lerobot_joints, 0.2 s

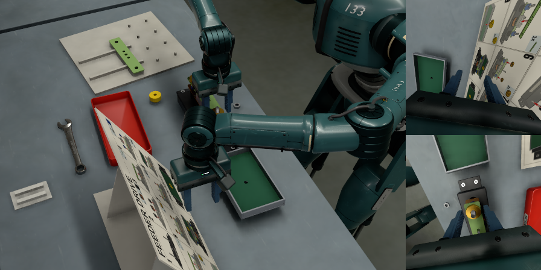R joints 102 25 -106 107 -83 76 -6, 403 -59 104, -1 0 -100, 100 -8 -1, 46. L joints 97 31 -97 65 -82 89 -61, 584 222 151, 0 -1 -100, 100 -8 0, 50. Torso joints 405. Base. Camera 933 973 1128, -31 -65 -69, -90 44 -2
{"right_j1.pos": 101.5, "right_j2.pos": 25.1, "right_j3.pos": -106.5, "right_j4.pos": 107.3, "right_j5.pos": -82.6, "right_j6.pos": 75.9, "right_j7.pos": -5.5, "right_grip.pos": 42, "left_j1.pos": 97.0, "left_j2.pos": 31.3, "left_j3.pos": -97.5, "left_j4.pos": 65.1, "left_j5.pos": -82.3, "left_j6.pos": 88.9, "left_j7.pos": -61.4, "left_grip.pos": 46, "t1.pos": 405.4, "forward.pos": 0.0, "left.pos": 0.0, "turn_left.pos": 0.0}

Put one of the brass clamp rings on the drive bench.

{"right_j1.pos": 101.5, "right_j2.pos": 25.1, "right_j3.pos": -106.5, "right_j4.pos": 107.4, "right_j5.pos": -82.6, "right_j6.pos": 75.9, "right_j7.pos": -5.5, "right_grip.pos": 6, "left_j1.pos": 97.0, "left_j2.pos": 31.2, "left_j3.pos": -97.5, "left_j4.pos": 65.1, "left_j5.pos": -82.3, "left_j6.pos": 88.9, "left_j7.pos": -61.4, "left_grip.pos": 46, "t1.pos": 405.4, "forward.pos": -0.1, "left.pos": 0.0, "turn_left.pos": 0.0}
